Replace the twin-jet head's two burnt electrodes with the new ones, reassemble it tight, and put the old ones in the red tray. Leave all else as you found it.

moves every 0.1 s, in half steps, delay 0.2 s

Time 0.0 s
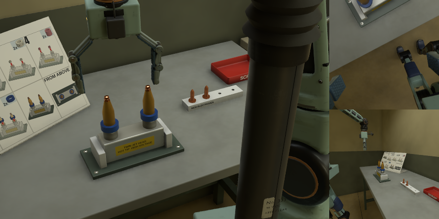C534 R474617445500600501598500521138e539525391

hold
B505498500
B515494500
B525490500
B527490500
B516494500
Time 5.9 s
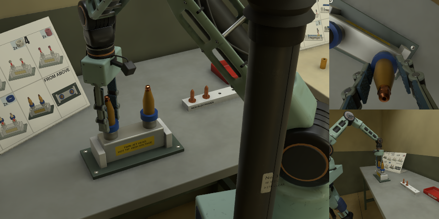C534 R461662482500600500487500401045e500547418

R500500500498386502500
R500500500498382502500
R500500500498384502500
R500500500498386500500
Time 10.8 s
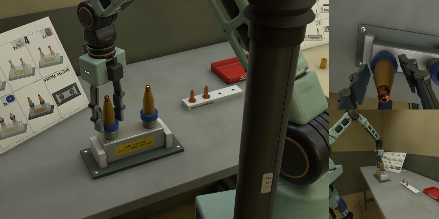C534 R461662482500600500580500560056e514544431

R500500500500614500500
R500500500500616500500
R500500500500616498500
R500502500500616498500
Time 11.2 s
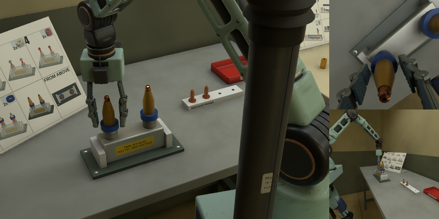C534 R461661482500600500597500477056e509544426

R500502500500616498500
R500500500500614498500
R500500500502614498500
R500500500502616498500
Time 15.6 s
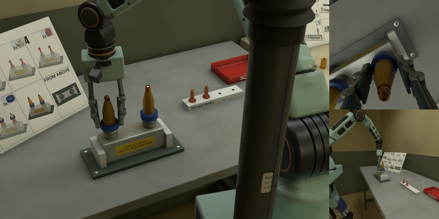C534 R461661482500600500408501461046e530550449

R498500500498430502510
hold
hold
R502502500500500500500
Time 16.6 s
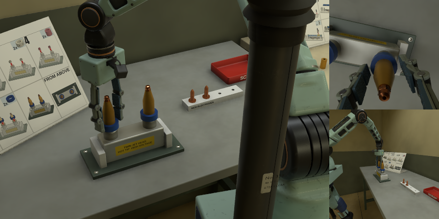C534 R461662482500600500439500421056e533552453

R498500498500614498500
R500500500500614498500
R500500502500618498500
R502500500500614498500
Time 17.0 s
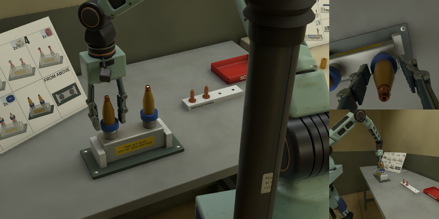C534 R461662482500600500403500477056e529549447

R500500500500616498500
R500500500500616498500
R500500500500614498500
R500500500500614498500
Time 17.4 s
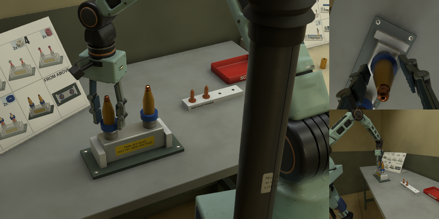C534 R461662482500600500420500561056e524546442

R500500500500616498500
R500500500502614498500
R500500500500614498500
R500500500500614498500
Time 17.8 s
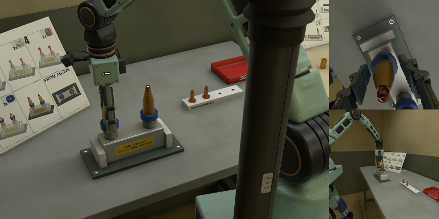C534 R461662482500600500495500600056e519544436

R500500500500616498500
R500500498500616498500
R500500500500618498500
R500500502502614498500
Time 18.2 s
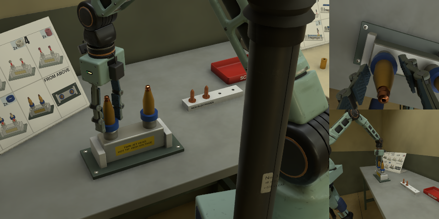C534 R461662482500600500573500568056e514544431

R500502500502614498500
R500502498500614500500
R500500500500616500500
R502500502500614498500
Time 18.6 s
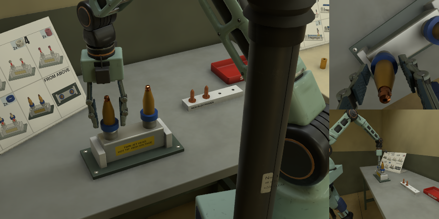C534 R461662482500600500599500488056e509544427

R500500500500616498500
R500500500500618498500
R500500500502616498500
R500500500502614498500
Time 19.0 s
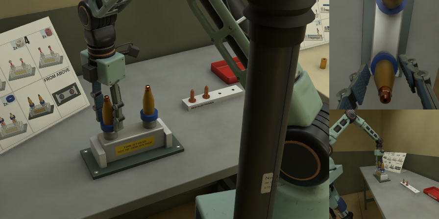C534 R461662482500600499554500416056e504545422

R500500500500616500500
R500500500500614500500
R500502500500616498500
R500500500500608498480
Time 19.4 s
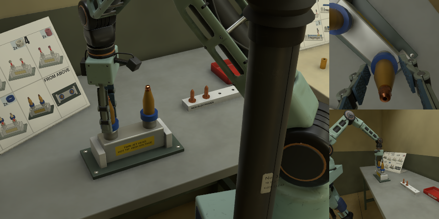C534 R461661482500600500471499404056e499547417

R500500500502566498500
R500500500502524500500
R500500500500504500500
hold
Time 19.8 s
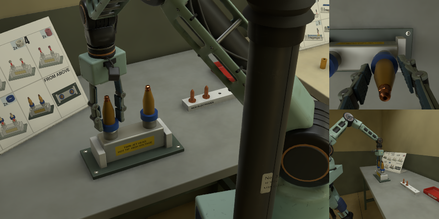C534 R461661482500600500421500439046e496549414

hold
R500500500500492500500
R500500500500450500500
R500500500500408500500
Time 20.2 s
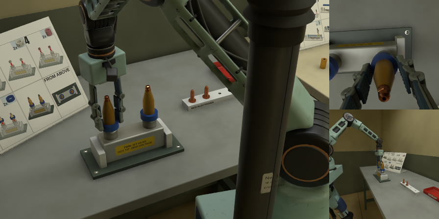C534 R461661482500600500420500439046e496549414

R500502500500388502500
R500502500498384502500e521490521
R500502500498382500500
R500502500498384500500
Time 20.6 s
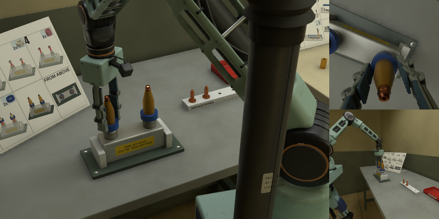C534 R461661482500600500476500403046e500546418

R500502500498386502500
R500502500498384502500
R500502500498382502500
R500502500498384500500
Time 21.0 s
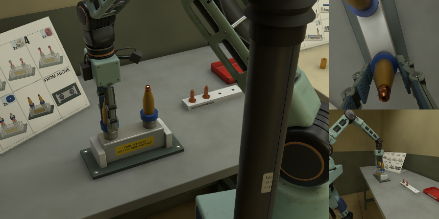C534 R461661482500600501559501419046e505545423

R500502500498386500500
R500502500498384500500
R500502500498384500500
R500502500498384502500
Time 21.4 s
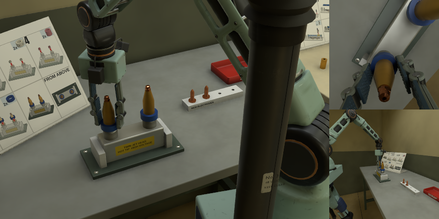C534 R461661482500600501600500493046e511544428

R500502500498384502500
R500502500498384502500
R500502500498386502500
R500502500498384502500
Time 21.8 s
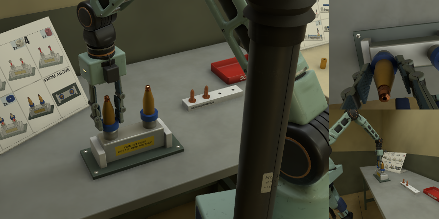C534 R461661482500600501569499572046e515544433

R500502500498384502500
R500502500498384502500
R498502500498384502500
R498502500498382500500
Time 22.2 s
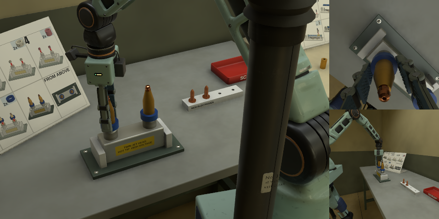C534 R461661482500600501490499599046e521544438

R498502500498386500500
R498502500498384502500
R498502500498386500500e519512525
R498502500498382500500
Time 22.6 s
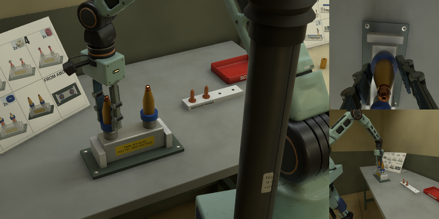C534 R461661482500600501417499556046e526546443

R498502500498384502500
R500502500498384502500
R500502500500384502500
R500500500500392502514
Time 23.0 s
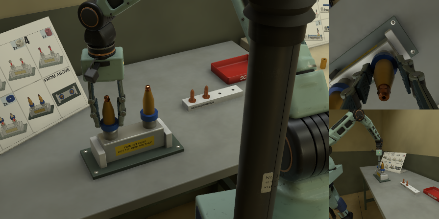C534 R461661482500600500404500472046e530550449

R500500500498434502510
R500500500498476502500
hold
R498502498500502500500
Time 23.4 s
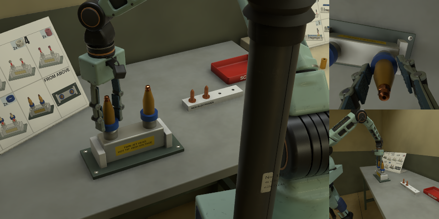C534 R461661482500600500439500421056e534552453

hold
R500500500
hold
hold
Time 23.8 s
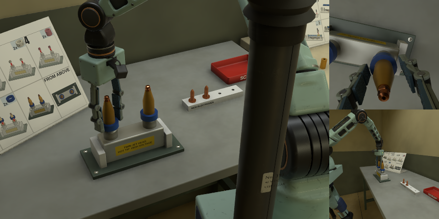C534 R461662482500600500439500421056e533552453

R500500500500548500500
R500500500500596498500
R500500500500616498500
R500500500500614498500
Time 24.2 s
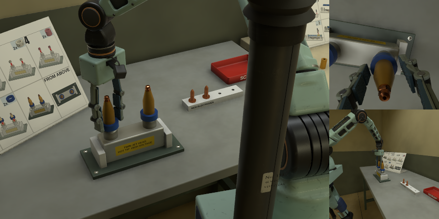C534 R461662482500600500421500439056e531550450

R500500500500614498500
R500500500500614498500
R500500500500618498500
R500500500500616498500
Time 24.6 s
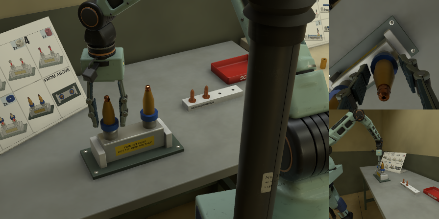C534 R461662482500600500402500520056e526547445

R500500500500614498500
R500500500500614498500
R500502500500616498500
R500500500502614498500
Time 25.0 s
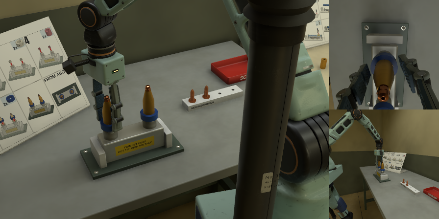C534 R461662482500600500453500588056e521545439

R500500500500616498500
R500500500500616498500
R500502500500618498500
R500500500500616498500
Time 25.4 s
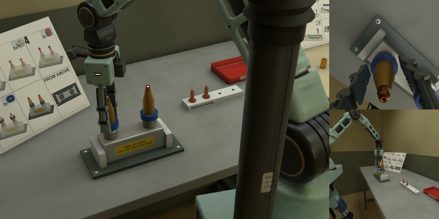C534 R461662482500600500537500593056e516544434

R500500500500616498500
R500500500502614498500
R500500500502614498500
R500500500500616500500
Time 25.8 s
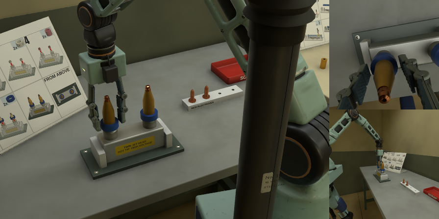C534 R461662482500600500595500531056e511544429

R500500500500616500500
R502500500500616498500
R500500500500614498500
R500502500500614498500
